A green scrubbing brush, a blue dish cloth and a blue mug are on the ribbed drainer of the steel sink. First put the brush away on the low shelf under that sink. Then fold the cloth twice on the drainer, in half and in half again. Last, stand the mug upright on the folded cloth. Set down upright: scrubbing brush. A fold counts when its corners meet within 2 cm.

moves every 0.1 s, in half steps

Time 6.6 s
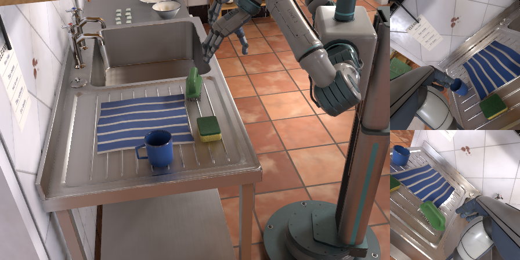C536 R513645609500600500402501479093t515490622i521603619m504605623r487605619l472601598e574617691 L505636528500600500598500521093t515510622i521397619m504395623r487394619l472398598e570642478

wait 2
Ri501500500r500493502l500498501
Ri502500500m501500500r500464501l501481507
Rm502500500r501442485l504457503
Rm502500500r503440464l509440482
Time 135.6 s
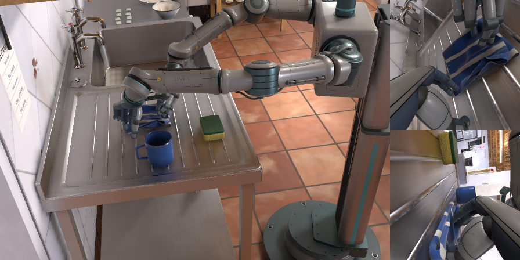C536 R451702559441572464531479407040t515520622i524575623m507575623r492531578l482532571e538647642 L429701530484596476541485410050t515485622i524420623m506420623r491468578l482468570e529649513

R500506500
R500506498502502498500t506484500i500512500m500511500 L498502500
R500504494504504500500t507469498i500523498m500523500 L498504500
R500506492504506500500t508465497i500523497m500524500 L500506500
R500506492504506500500t508468495i500515497
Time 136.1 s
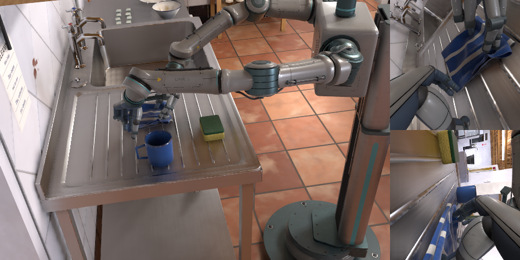C536 R451701558439572467529482406083t514497622i524595622m507595623r492531578l482532571e539646641 L429701530484596477541485410050t515485622i524420623m506420623r491468578l482468570e529649513

R498506492504504500500t510479494 L498506500
R498506492502504498500t509489496
R500504494502506498500t509498499 L498506500
R500504492502506500500t508503502
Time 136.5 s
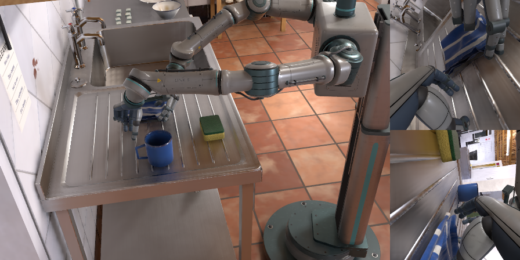C536 R451701557438573472526485405093t517478617i524601620m507602623r492531578l482532571e539643639 L429702530484596476541485410050t515485622i524420623m506420623r491468578l482468570e529649512

R500504492502504500500t508507503 L500504502
R500504490500504500500t507509503 L500506500
R500504490500504500500t506511502 L498506498
R500504490502504498500t504510501
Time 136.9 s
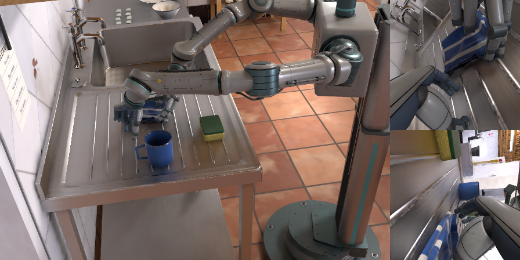C536 R451701556437573475523487403093t519486620i524601620m507602623r492531578l482532571e540642637 L429702530484596477541485410050t515485622i523420623m506420623r491468578l482468570e529649512

R500506490502504498500t503509501
R498506488500504500500t502507501
R498504490500504500500t502505501
R498504490502504500500t502503501
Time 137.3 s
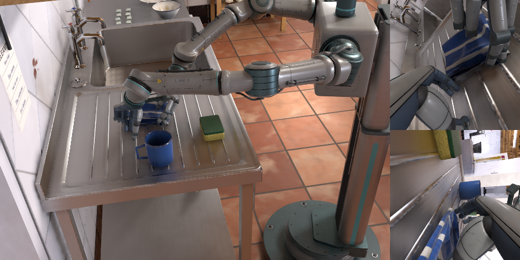C536 R451701554436574479519489403091t518495621i524601620m507602623r492531578l482532571e540641635 L429702530484596477541485410050t515485622i524420623m506420623r491468578l482468570e529650512

R498504490502504500500 Li500499500
R498504490t501500500 L498508498
R498504492502502500500t501499500
R498504492502504500500t500499500 L498506500
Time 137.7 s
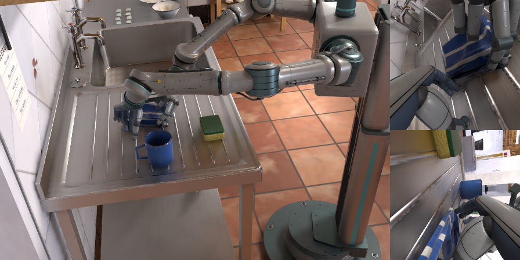C536 R451702553436574482517491402091t517495622i524601620m507602623r492531578l482532571e541641632 L429702530483596477541485410050t515485622i523420623m506420623r491468578l482468570e529650512

Rt500499500 Li501499500
Rt500499500 L498506498
R498502500t500499500
Rt500499501
Li500498500
Rt500499500
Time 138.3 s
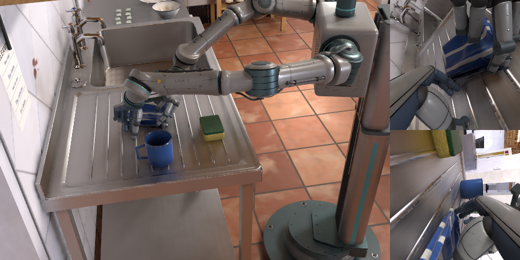C536 R451702552435574483516491402093t516493622i524601620m507602623r492531578l482532571e541640631 L429702530484596477541485410050t515485622i524420623m506420623r491468578l482468570e529650512

hold
R498498500t500511500i500489503m500489500 L500502500t500489500i500512500m500512500
R498492500t500512500 L500496500t500488500
R498480500t500512500i500489503m500489500 L498482498i500512500m500512500
R502464502t500504500i500499500m499500500 L498466500500498500500t500492500i500506500
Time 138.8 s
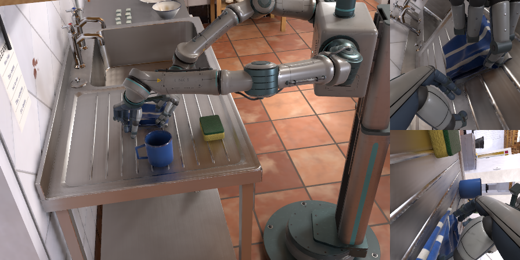C536 R451700552435574483516491402071t516504622i524590623m507591623r492531578l482532571e542639631 L429701530484596477541485410028t515475622i524432623m506432623r491468578l482468570e529649513

R506456512t500512500i499494501m499494500r500500497l501500498 L500458506502492500500t500492500i500505500m500505500
R512458524t499501500i500497500m500495500r500500499l501500500 L500462508502484500500t500499499m500502499
R515464532500502498500t499501499i500496500m500496499l500500501 L498472510504476498500t501489496i499509498m500509497r500501497l501501499
R519470540500504496500t500499500m500498500r500500501 L500482514508470498500t500497499i499503499m500502499r500501500l500500501
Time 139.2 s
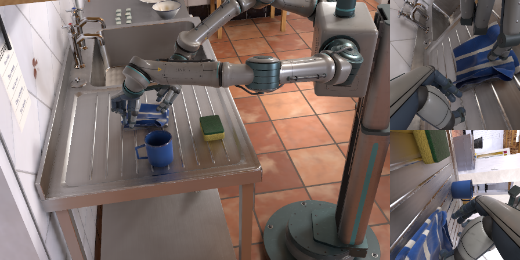C536 R453691556435574483515491402062t515509622i524586623m506586623r492531578l482532570e544631636 L429693531487596477551486415015t515468621i524438623m506438622r491469578l482468570e529645513

R521478542502506494500i500501500m500498500l500500501 L504490516508468498500t501488497i499506499m500505499r500501497l501500498
R521484542504512492500t501514499i500495501m500491499r500499497l501500498 L508496514508466496500t502484494i499507498m499507497r500501496l501501496
R521490540504516488500t500499500i500499500m500499500r499500500l501500500 L510498512508466496500t499504502i501497501m500498502r500500501l500499501
R521490542504516486500t500498500m500502500 L512500510508466498500t499503502i500497501m500499501r500500501l500500502
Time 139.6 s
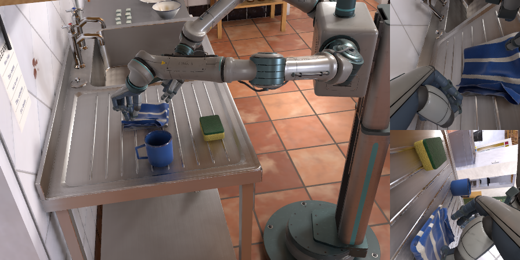C536 R457688566439578490507492401051t516516622i524583624m506580623r492531577l482532569e548621641 L430692534495598481570490430000t516456618i523444621m506444620r492470575l482469567e532640509

R519492542502518486500 L514500512508466500500t499511504i501494501m501494502r500499503e520486476
R519492540502518486500 L514500512508466500500m500497501l500499502
R519492538504516486500t500499500m500501500r500500499 L514502512510466500500
R519492540504516486500 L514502510510466500500
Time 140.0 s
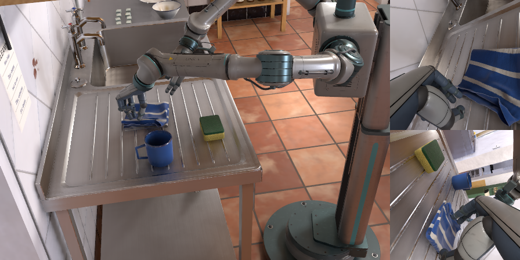C536 R462686575446584499493494400059t515511622i524585623m506585623r491531579l482532570e554613642 L434692537499599486586494449013t515466621i524438623m506438623r492469578l482468570e536637505

R519494540502518486500 L514502512508466500500
R519494540502518486500 L514500512508466500500
R519492542502518486500 L514502512508466500500
R519492542502516488500e528474492 L514502512508466502500
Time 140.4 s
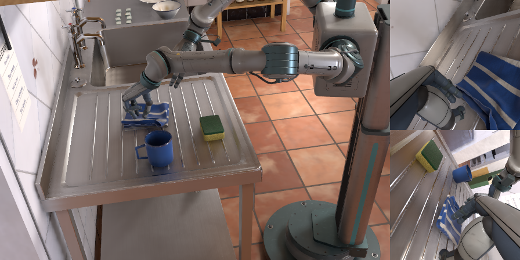C536 R466684584456589506479497402059t515510622i524585623m506585623r491531578l482532570e559607642 L437692540502600493596497473014t515467622i524438623m506438623r492469579l482467571e539631504

R519492540500516488500 L514502512508466502500
R519494538500516486500 L514500510508468502500
R515496532500512488500 L512500510506474502500
R508496522500508492500 L508502508504480502500
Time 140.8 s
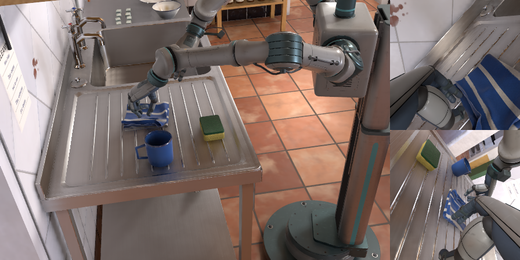C536 R470683593465593510468499405059t515510622i524585623m506585623r491531578l482532570e564603641 L440692542501600499600499495014t515467622i524438623m506438623r492469579l482467571e541625506

R504498512502506496500 L504502504502488502500e502496500
R502500504
hold
R500500500 L500500498
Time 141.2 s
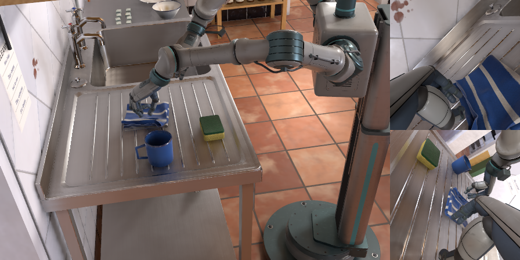C536 R471683594467594512466500406059t515510622i524585623m506585623r491531578l482532570e565602641 L440693543500600500600500501014t515467622i524438623m506438623r492469579l482467571e542625506

hold
hold
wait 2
L500498500
hold
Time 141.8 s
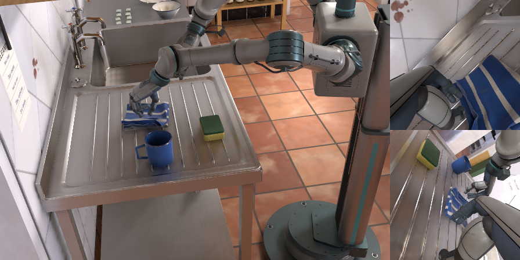C536 R471683594467594512466500406059t515510622i524585623m506585623r491531578l482532570e565602641 L440693543500600500600500500014t515467622i524438623m506438623r492469579l482467571e542625506

hold
hold
L502502508498504500500t500507500i500492500m500493500
L502504518496508500500
L502506530494514502500i500494500
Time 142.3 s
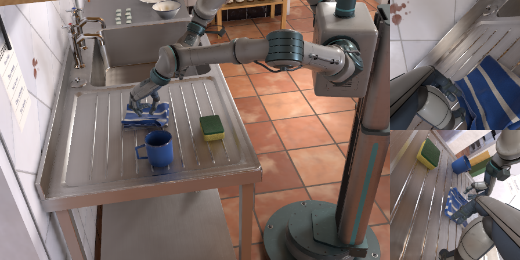C536 R471683594467594512466500406059t515510622i524585623m506585623r491531578l482532570e565602641 L441693545500600498600500498024t515471622i524432624m506433623r492469579l482467571e541624506

L503508536492518502500
L503516532492514502500i500500499
L502522522494510502500
L502528510
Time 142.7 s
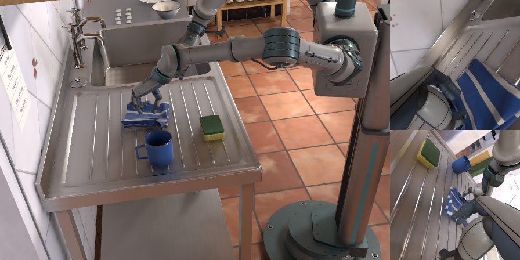C536 R471683594467594512466500406059t515510622i524585623m506585623r491531578l482532570e565602640 L441696551498600493599501487028t515473621i524431623m506431623r492469579l482467571e539624509

L500530502
L500526498
L500516498
L500508500
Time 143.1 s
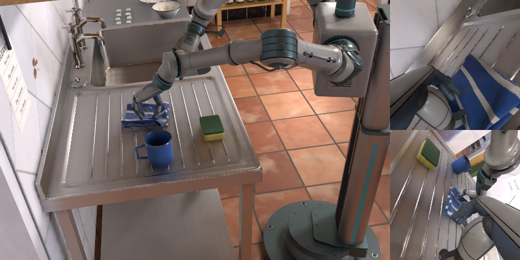C536 R471683594467594512466500406059t515510622i524585623m506585623r491531578l482532570e565602641 L441701551497600493599502487028t515473622i524431623m506431623r492469579l482467571e538625510

hold
hold
hold
L500502500
L500504500
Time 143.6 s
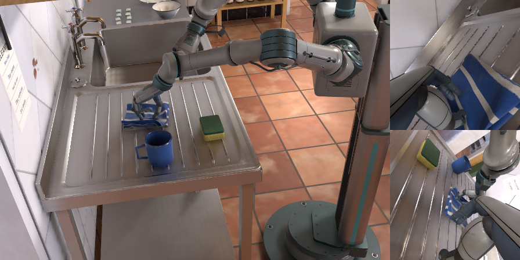C536 R471683594467594512466500406059t515510622i524585623m506585623r491531578l482532570e565602641 L441702551497600493599502487028t515473622i524431623m506431623r492469579l482467571e538625510

L500506500
L500506500
L500506500
L500508500
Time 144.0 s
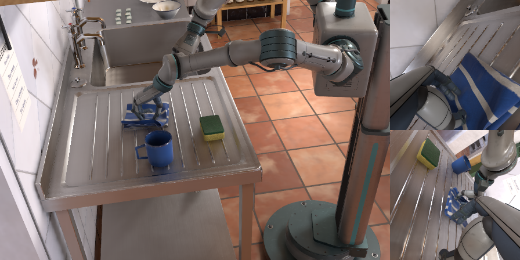C536 R471683594467594512466500406059t515510622i524585623m506585623r491531578l482532570e565602641 L441703551497600493599502487028t515473622i524431623m506431623r492469579l482467571e538626510

L500508500
L500508500
L500500500
Lt500501501
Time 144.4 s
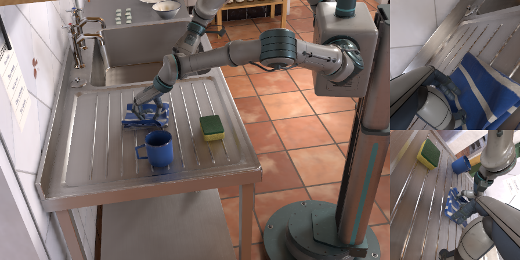C536 R471683594467594512466500406059t515510622i524585623m506585623r491531578l482532570e565602641 L441703551497600493599502487028t515473621i524431623m506431623r492469579l482467571e538626510

hold
hold
hold
hold
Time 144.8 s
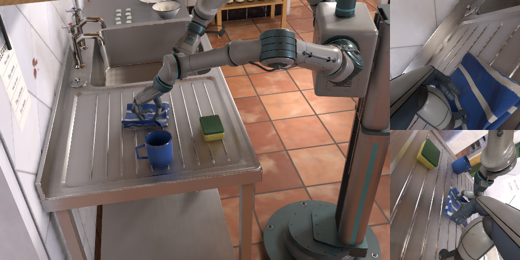C536 R471683594467594512466500406059t515510622i524585623m506585623r491531578l482532570e565602641 L441703551497600493599502487028t515473622i524431623m506431623r492469579l482467571e538626510

L500500496
L500500492
L502500488t500501500
L502500484
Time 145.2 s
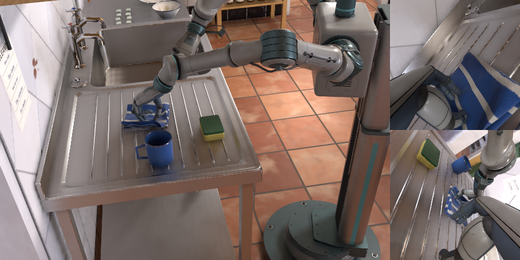C536 R471683594467594512466500406059t515510622i524585623m506585623r491531578l482532570e565602641 L441703549497600493599502487028t515474622i524431623m506431623r492469579l482467571e538626509

L502500482
L502500482
L502500486
L502500488
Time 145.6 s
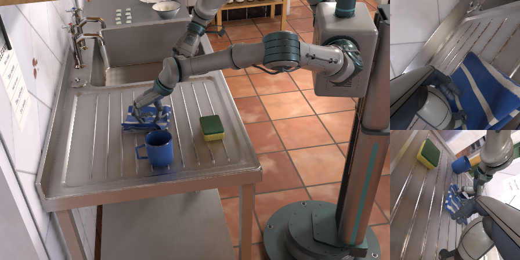C536 R471683594467594512466500406059t515510622i524585623m506585623r491531578l482532570e565602641 L442703546497600493599502486028t515474622i524431623m506431623r492469579l482467571e540626507

hold
hold
hold
R492504492496496502500t500512500i500494500m500488500 L500496500
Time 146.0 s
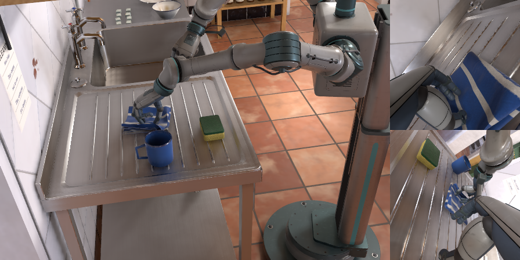C536 R471683594466593512466500406059t515511622i524585623m506585623r491531578l482532570e565602641 L442703545498600493599502487028t515474622i524431623m506431623r492469579l482467571e540626507

R484508482492492504500 L500492500500502500500
R472514470484488508500i500494500m500488500 L500490502502506500500
R459518459478482510500t500505500i500495500m500489500 L498490504502512500500
R453522451474478512500i500495500m500495500 L498494504502520498500
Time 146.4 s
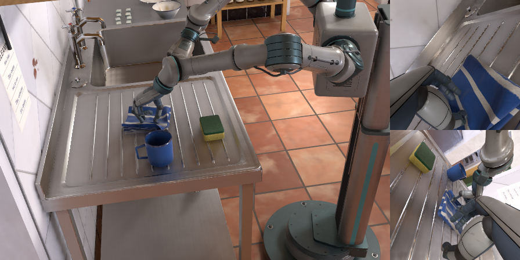C536 R464686586461592496477486404035t515522622i524576624m506568623r491531578l482532570e557609647 L442701546497600494598502480029t515474622i524431623m506431623r492469579l482467571e541627505

R451522451474478512500t500503500i500495500m500495500 L500498504502524498500
R449524449472478512500t500503500i500489500 L502500502502520500500
R449524449472478512500t500504500 L500498500502512500500
R453524453474480510500t500505500
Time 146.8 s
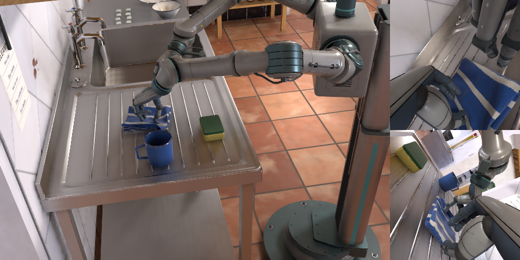C536 R453691574456585471495466406024t515526622i524566623m506565623r491531578l482532570e544629652 L442700546497600495595501468029t515474622i524431623m506431623r492469579l482467571e541630502

R459526457478484508500t500503499i500497499m500498499
R469528463486488506500t500503500i500499500m500500499
R481526468492494504500m500501500
R488526472i500501500m500501501
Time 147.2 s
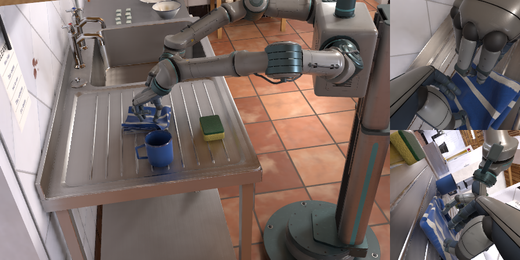C536 R447696565456580460504457410020t515530622i524565623m506565622r491531578l482532570e538646645 L442701546497600495595501468029t515474622i524431623m506431623r492469579l482467571e541630502

R490524476
R492520482
R496512488
R498506494
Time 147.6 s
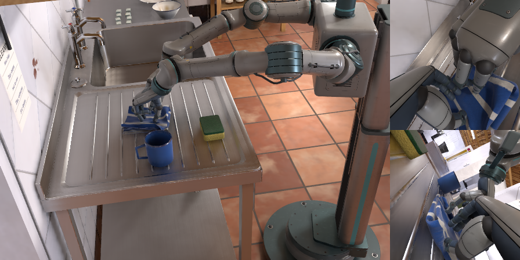C536 R446700562456580460504457410020t515530622i524565623m506565623r491531578l482532570e538652640 L442701546497600495595501468029t515474622i524431623m506431623r492469579l482467571e541630502

hold
hold
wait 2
R500502500
R500504500
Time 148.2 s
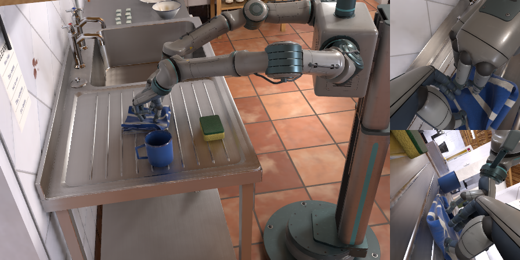C536 R446700562455580460503457410020t515530622i524565623m506565623r491531578l482532570e538653639 L442700546497600495595501468029t515474622i524431623m506431623r492469579l482467571e541630502

R500506500
R500504500
R500504500
R500506500
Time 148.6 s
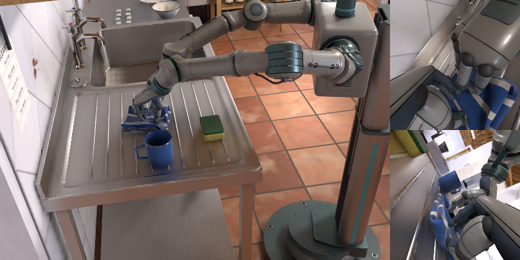C536 R446701562455580460503457410019t515531622i524565623m506565623r491531578l482532570e538653639 L442700546497600495595501468029t515474622i524431623m506431623r492469579l482467571e541630502

Rt500499500
hold
hold
R500504500
Rt501497500
hold
Rt501496501
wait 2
R500504500t502496502
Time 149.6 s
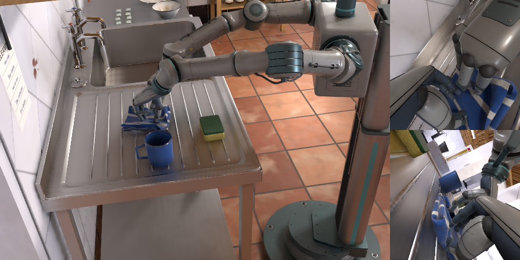C536 R446701562455580460503457410018t514532621i524565623m506565623r491531578l482532570e538654640 L442700546497600495595501468029t515474622i524431623m506431623r492469579l482467571e541630502

hold
Rt502495502
Rt503494501
hold
R498506500
hold
Rt503493502
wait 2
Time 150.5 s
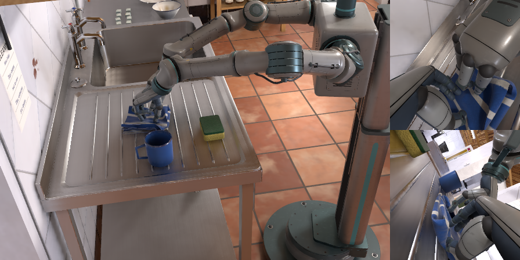C536 R446701562455580460504457410019t515531621i524565623m506565623r491531578l482532570e538654639 L442700546497600495595501468029t515474622i524431623m506431623r492469579l482467571e541630502

L498506498
Rt503492502 L498510496
L498510490
L498508486
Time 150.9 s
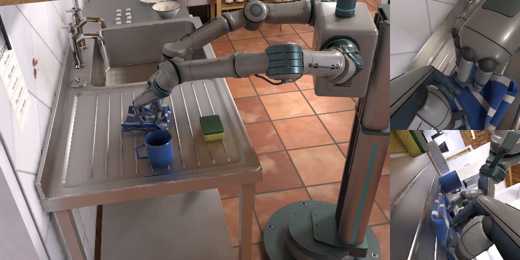C536 R446701562455580460504457410019t515531621i524565623m506565623r491531578l482532570e538654639 L442702545497600495595501468029t515474622i524431623m506431623r492469579l482467571e541631502

L496504482
R500504500t504492503 L496502480
R500506500 L496500478
L496502478
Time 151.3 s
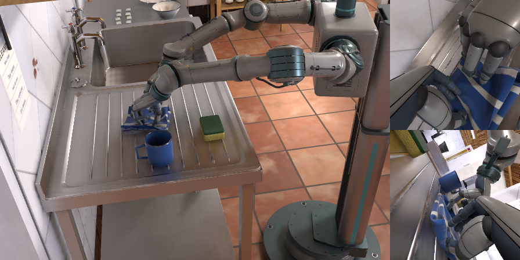C536 R446701562455580460504457410019t515531622i524565623m506565623r491531578l482532570e538653640 L441702540497600496595501468029t515474622i524431623m506431623r492469579l482467571e542632500

R500506500t504491502 L496502478
L496502480e504514488
L498500484e504512488
L498500488e502506494
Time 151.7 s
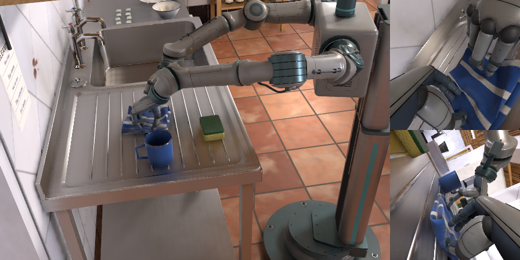C536 R446701562455580460504457410020t515530622i524565623m506565623r491531578l482532570e538653640 L441702536497600496595501468029t515474622i524431623m506431623r492469579l482467571e543635498

R498506500t504491501 L498500494e502500498
hold
R500506500
hold
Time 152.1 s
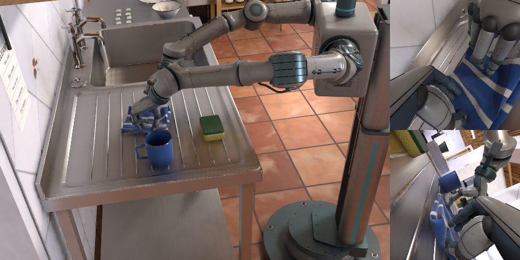C536 R446701562455580460504457410021t515529622i524565623m506565623r491531578l482532570e538653639 L441702536497600495595501468029t515474622i524431623m506431623r492469579l482467571e543635497

hold
Rt503493502
hold
Rt503494502 L498502500
L496502500
R498504500
Rt503494501
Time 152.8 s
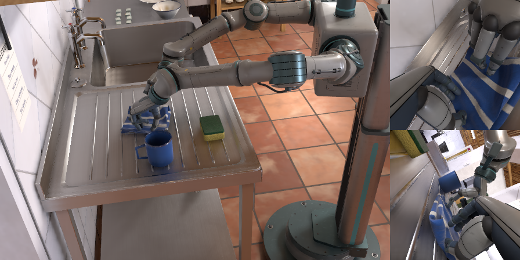C536 R446701562455580460504457410021t516529622i524565623m506565623r491531578l482532570e538653639 L441702536497600495595501468029t515474622i524431623m506431623r492469579l482467571e543635498

R500506500t502494501
hold
Rt502495501 Lt500512500i500488500m500487500
L496502502t500521500i500482500m500479500
Rt502495501 L492502502502498498500
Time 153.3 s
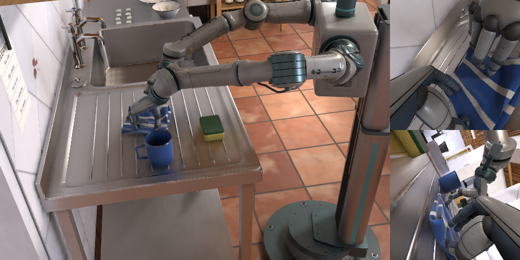C536 R446701562455580460504457410021t515529622i524565623m506565623r491531578l482532570e538653639 L440702536497600496595501468057t515489623i524417623m506416623r492469579l482467571e542635498

L492502502i500491500
L494502502502498500500i500495500
L492502500
L492502500500498500500
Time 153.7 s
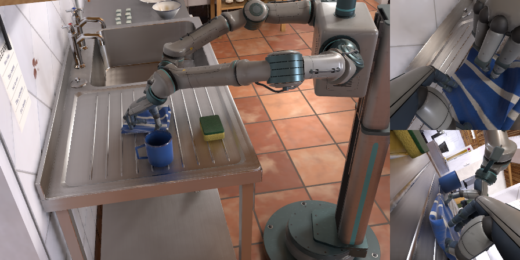C536 R446701562455580460504457410021t515529622i524565623m506565623r491531578l482532570e538653640 L439703536498600497595501470070t515495622i524410623m506410623r492469579l482467571e541635499

L492502500500498498500
Rt501496502 L494502500502496498500
L492500502
L492500502
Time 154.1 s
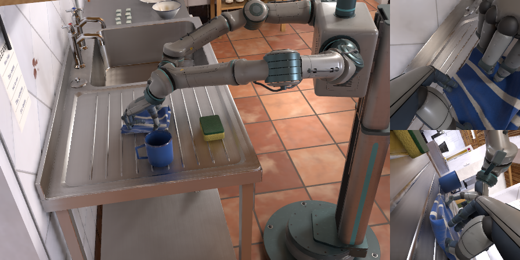C536 R446701562455580460504457410020t515530623i524565623m506565623r491531578l482532570e538653640 L437702537499600498596501472070t515495622i524410623m506410623r492469579l482467571e540635500

Rt501496501 L492502502500498500500
L492502500
L492502498502498498500
L494502500502498498500
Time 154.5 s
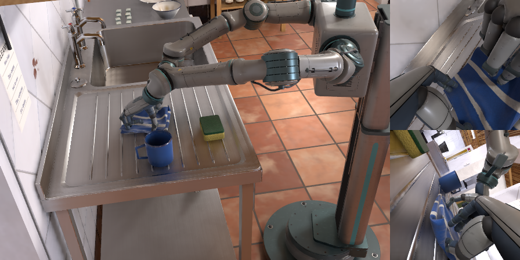C536 R446701562455580460503457410020t515530622i524565623m506565623r491531578l482532570e538653640 L436703537500600498596500473070t515495622i524410623m506410623r492469579l482467571e539635502

L496502500
L496500500
hold
Rt502496500
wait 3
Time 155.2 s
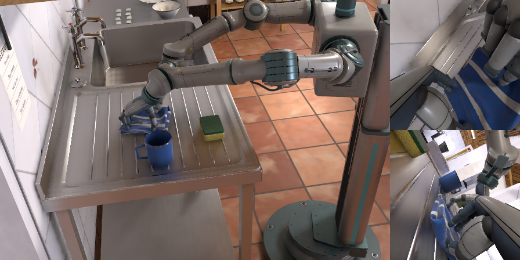C536 R446701562455580460503457410020t515530621i524565623m506565623r491531578l482532570e538653640 L435703537500600498596500473070t515495622i524410623m506410623r492469579l482467571e538636502

hold
L500502500
R500506500 L500504500
L498506500
R500504500 L498506500
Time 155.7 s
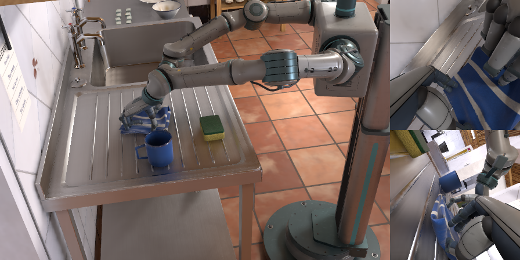C536 R446701562455580460503457410020t515530621i524565623m506565623r491531578l482532570e538653640 L435703537499600499596500473070t515495622i524410623m506410623r492469579l482467571e538636502

Rt502496502 L500506500
L500508500
R498506500
hold
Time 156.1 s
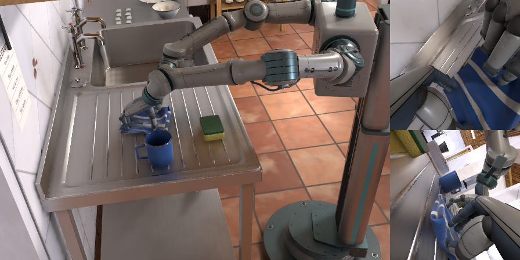C536 R446701562455580460504457410019t515531622i524565623m506565623r491531578l482532570e538654639 L436703537499600499596500473070t515495622i524410623m506410623r492469579l482467571e538636502

hold
Lm501499500
Lt501499500
hold
Rt503495502
Lm500500501
R498506498t503494501 Lt501500500
hold
hold
Rt502495501
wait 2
R498498502 L498502500
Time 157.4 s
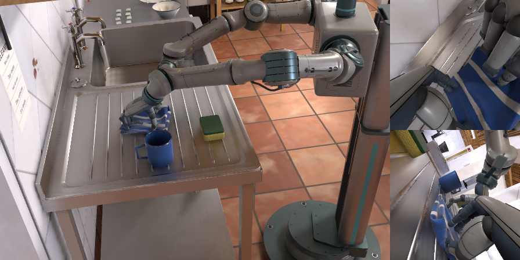C536 R446701562455580460504457410020t515530622i524565623m506565623r491531578l482532570e538654639 L435703537499600499596501473070t515495622i524410623m507410623r492469579l482467571e538636502

R498488504 L498492498
R502474512502502498500 L498476498500502500500m500500499
R508460520504504498500t500499501 L500462496498506500500
R523452532510508496500t499503500 L500454492496516502500t499500500
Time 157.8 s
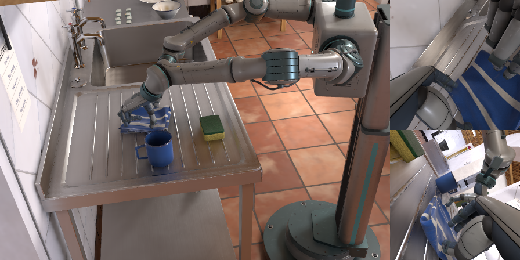C536 R447695565455582463501459409024t517526623i524565623m506565623r491531578l482532570e538647643 L435698536499600497595500470070t516495622i524410623m507410623r492469579l482467571e539635502

R535454539516512494500t498504499 L496460488496528502500
R541464543520516492500 L492474484494534502500
R543472547524518492500t499502499 L490482482494536502500
R545480547526518490500 L490490484494536502500
